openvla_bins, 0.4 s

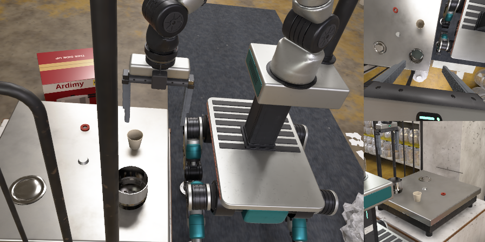R -66 -8 837, -12 73 68, 99 6 11, 124. Camera 1025, 12 -73 -67

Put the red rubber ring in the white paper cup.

81 126 183 128 128 128 209
